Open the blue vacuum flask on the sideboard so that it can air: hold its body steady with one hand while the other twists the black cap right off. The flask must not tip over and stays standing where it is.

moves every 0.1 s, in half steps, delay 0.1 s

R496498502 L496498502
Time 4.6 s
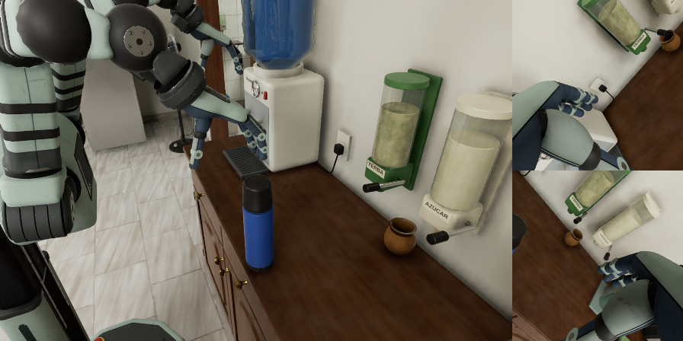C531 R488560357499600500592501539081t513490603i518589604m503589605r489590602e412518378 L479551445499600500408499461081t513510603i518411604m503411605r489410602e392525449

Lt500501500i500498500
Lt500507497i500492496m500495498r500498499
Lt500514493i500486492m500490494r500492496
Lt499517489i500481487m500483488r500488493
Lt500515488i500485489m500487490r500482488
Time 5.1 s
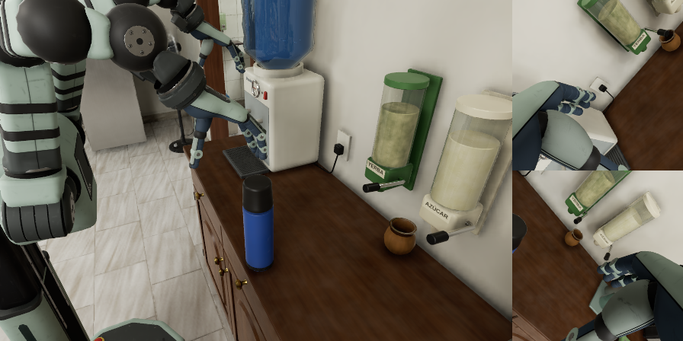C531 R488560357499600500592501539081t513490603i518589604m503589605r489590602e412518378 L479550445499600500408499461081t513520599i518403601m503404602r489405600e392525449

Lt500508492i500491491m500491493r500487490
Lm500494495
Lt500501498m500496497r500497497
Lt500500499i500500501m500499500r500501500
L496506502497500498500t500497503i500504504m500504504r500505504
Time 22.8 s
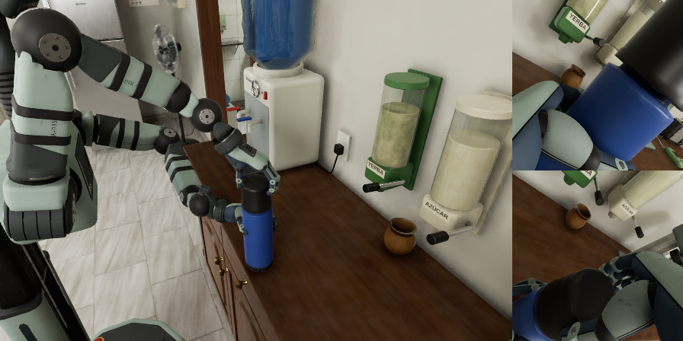C531 R498607406499600500600501493065t514501605i518579606m503579605r489574602e423520374 L499637406545500411411500455067t512501604i517419606m503425606r490424603e423616491

R497498501500394500500
R497498501500394500500
R498498503499394502500
R499498502499394502500
R497498501499394502500
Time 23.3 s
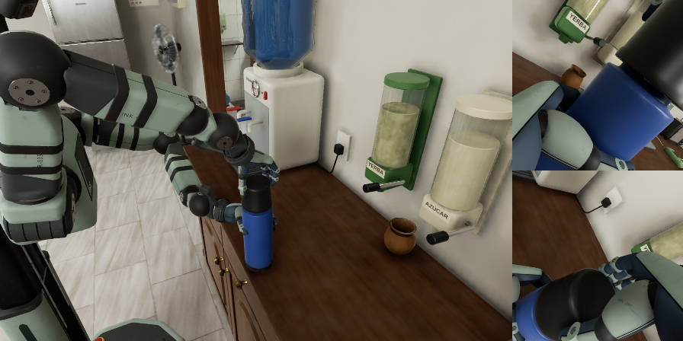C531 R498607406500600500563500578065t514501605i518579606m503579605r490574602e432525349 L499637406545500411411500455067t512501604i517419606m503425606r490424603e423616491

R497498501498408499500 Lt499460496r500510500
R497498501498432499500t499544492
R494498501499458502500t498523499i499485500m501492499r500498500
R494498501499482502500t500499500i499500500m500499500r500499500
Ri500501500m500501500r500501500
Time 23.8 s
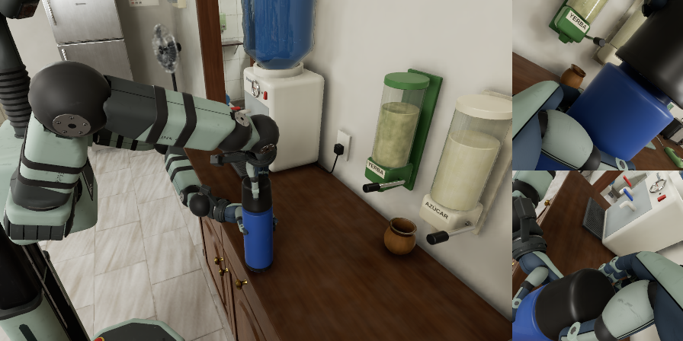C531 R498607406500600501498499600066t514500605i518579606m503579605r490574602e443533346 L499637406545500411411500455067t512501604i517419606m503425606r489424603e423616491

hold
Rt500501500i500501500m500501500r500502500
Ri500501500m500502500r500502500
Rt499497500i500505500m500506500r500506500
Rt499491498i500508499m500510500r500510500
Rt498486496i500510497m500511498r500515498
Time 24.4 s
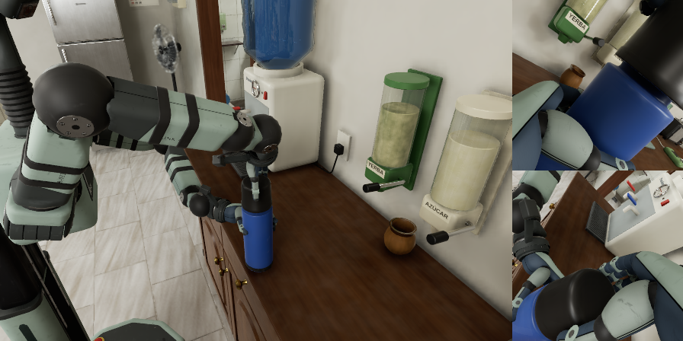C531 R498607406500600500496500600073t515496605i518583606m503582605r489577602e444533347 L499637406545500411411500455067t512501604i517419606m503425606r489424603e423616491

Rt499489496i500509496m500510497r500516496
Rt499494497
Ri500505497
Ri500505497
Rt502500499m501500499
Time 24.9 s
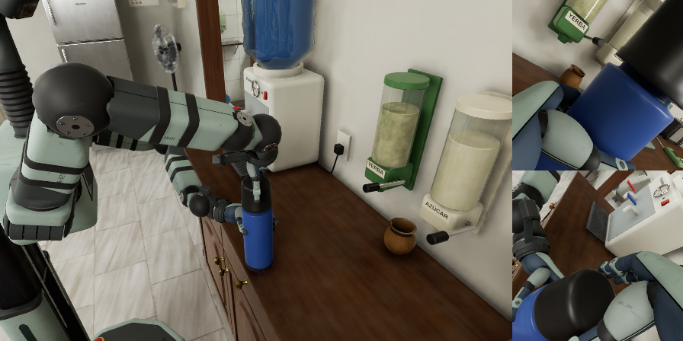C531 R498607406500600500496500600081t513484600i518591603m503595603r489596599e444533347 L499637406545500411411500455067t512501604i517419606m503425606r489424603e423616491

R497498501500508500500
R497498501500526500500t500499500
R496498502500552500500
R494498501498580499500e458472495
R496498500499598497500t499501500
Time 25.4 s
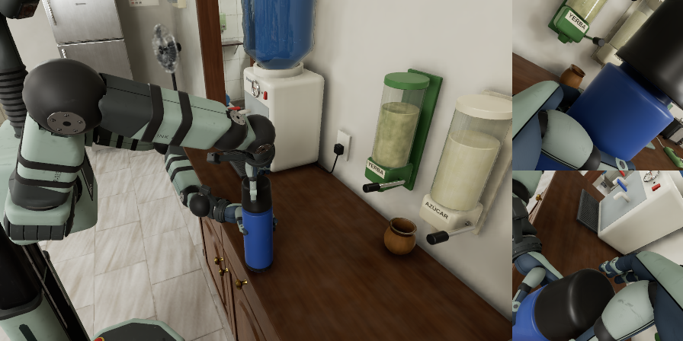C531 R498607406499600500515500599081t513483600i518593603m504595602r489596599e440531346 L499637406545500411411500455067t512501604i517419606m503425606r489424603e423616491

R496498500501604498500
R497498501501604498500
R499498502500604500500i500503498
R498498503500606500500i500503498
R498498503501604498500i500503498
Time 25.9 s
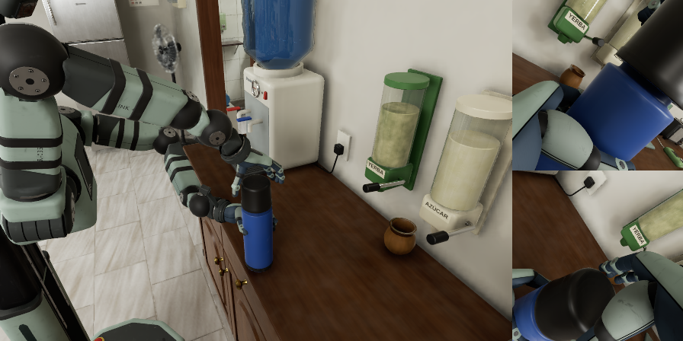C531 R498607406499600500588501547081t513484600i518593603m504595602r489596599e428521356 L499637406545500411411500455067t512501604i517419606m503425606r489424603e423616491

R497498501501604498500t500503502i500493503m500498502r500497502
R497498501501604498500t500506504i500490503m500494504r500493504
R497500501500592500500t500509504i500488502m500491503r500490503
R496500502500568500500t500511503i500490500m500489502r500489502
R497500501500540500500t500512502i500504499m500489501r500489500
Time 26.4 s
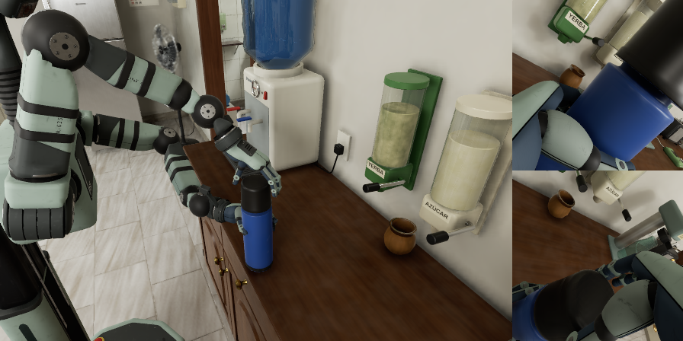C531 R498607406500600500591500459081t512489603i518583606m504590605r489590602e424522384 L499637406545500410410500455067t512501604i517419607m503425606r489424603e423616491

R497498498501518498500i500508499m500489500r500494500
Rt500499500m500495500r500495500
R497498498500500500500t500499500i500499500m500501500
Rt501518501i499489502m500497500
Rt502536498i499479503m500491500 Li499516502
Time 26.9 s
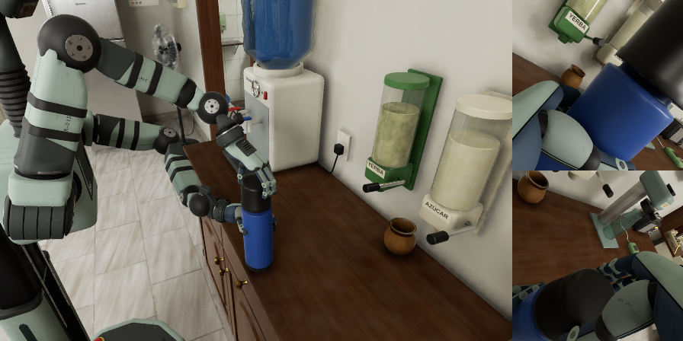C531 R498607406500600500582500443075t512496605i518586605m504580605r489579602e424523388 L499637406545500411411500455067t512501604i517419607m503425606r489424603e423616491

Rt503547492i499474501m500486499
Rm500485498
Ri499475500m500484498r500499500
R498498499500490500500
R498498499500474500500
R499498497498448499500
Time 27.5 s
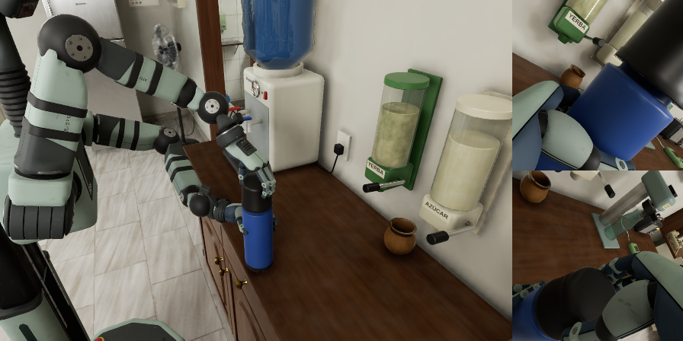C531 R498607407499600500584501445066t513502605i517581606m503579605r490577602e424523388 L499637406545500411411500455067t512501604i516418606m503425606r489424603e423616491

R498498496498420499500
R498498496500402500500
R498498496500396500500
R499498497500394500500 L497500501500500500500
R498498499500392500500t500543491 L497500501
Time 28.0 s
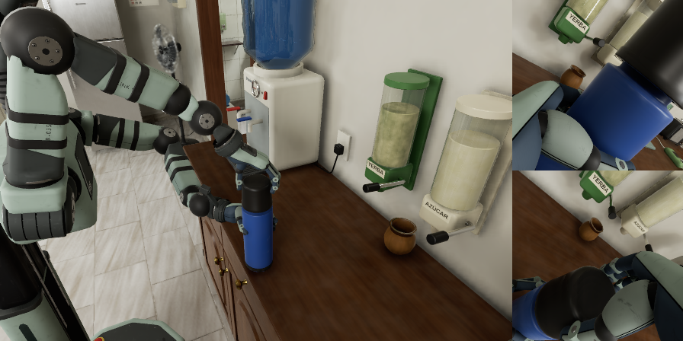C531 R498607406499600499599501512065t514502605i517581606m503579605r490577602e424519368 L499637406545500411411500455067t512501604i516418606m503425606r489424603e423616491

R499498502500392500500
R499498502500394500500
R497496501500394500500
R497496501500394500500
R499496502500406500500t499542492i500474501m502484499
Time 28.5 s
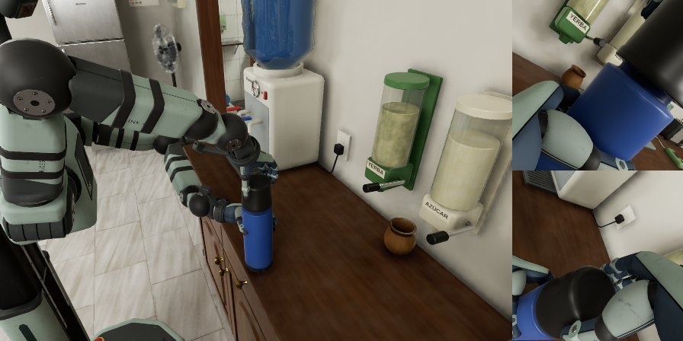C531 R498607406500600500548500588065t513503605i517581606m503580605r490577602e435527346 L499637406545500411411500455067t512501604i516418606m503425606r489424603e422617491

R499496502500432500500
R497494501500460500500
R496488500500484500500
R496486500
Rt504542492
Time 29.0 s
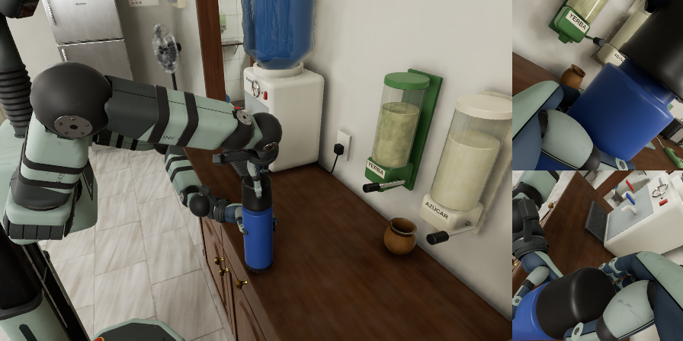C531 R499606406500600500496500600065t510503605i519581606m504581605r490577602e443532346 L499637406545500411411500455067t512501604i516418606m503425606r489424603e423616491

L497498501
Rt507541492
hold
hold
hold
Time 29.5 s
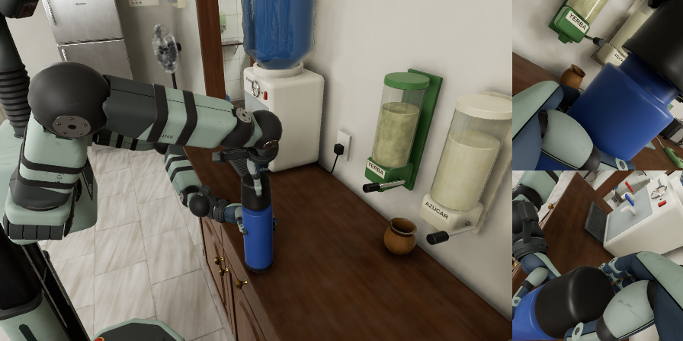C531 R499605405500600500496500600065t510503605i519581606m504580605r490577602e443532346 L499637406545500411411500455067t512501604i516418606m503425606r489424603e423616491

R496498502t507541491m500484498
hold
hold
R494498501
hold
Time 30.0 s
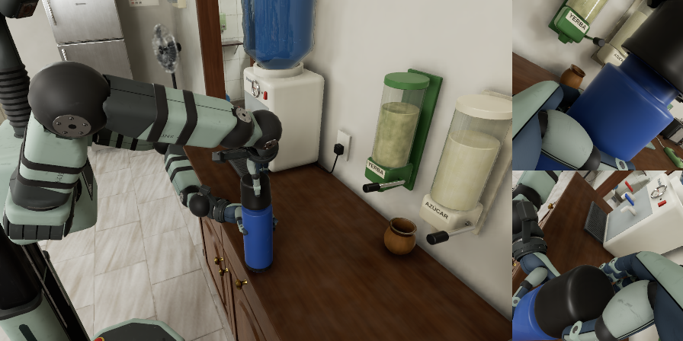C531 R499605406500600500496500600065t513503605i518581606m503579605r490577602e443532346 L499637406545500411411500455067t512501604i516418606m503425606r489424603e423616491

R494496501
R496486502
R496472502 Lt498460496i501516502
R496456502
R496444500 Lt498470499i501512502m500512499r500507500
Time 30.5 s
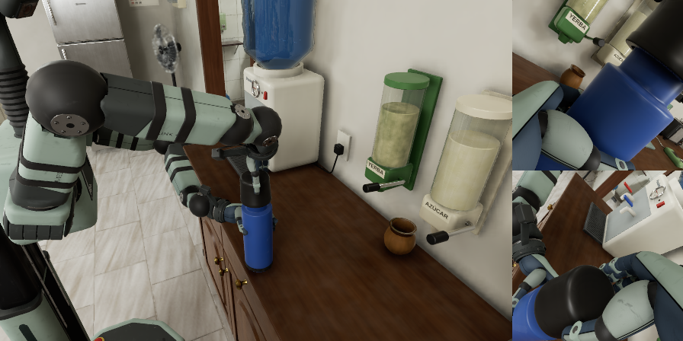C531 R499602406500600500496500600065t513503605i518581606m503579605r490577602e442532346 L499637406545500411411500455067t512501604i517419606m503425606r489424603e422616491

R501436494499504502500 Lt499490501i500503501m500504500r500502500
R510438485500508500500 L496498502t500501500i499499500m500499500r500499500e496506502
R532458461500514500500 Li499500500
R551480437500520500500 Li500501500r500499500
R561496425500524500500t502541492i498474501m501485499 Lt500499501i500501500m500499500r500499500
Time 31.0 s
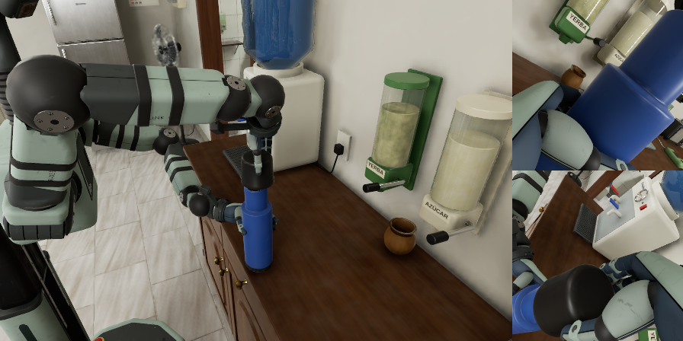C531 R502588402500600500502500600064t514503605i518582606m503579605r490577602e439530344 L499637406545500411411500455073t512505604i516416606m503424606r489423603e422617491

R563502421500526500500 Lt500500501i500499500m500497500r500497500
R558518426500526500500 Lt500503500i500491496m500491500r500491500
R553538434500524500500 Lt501505498i501487493m500485498r500489499
R539564453498524499500 Lt501509496i501486491m500484496r500486496
R522584472498524499500 L498498503t501511494i501483488m500486494r500487494
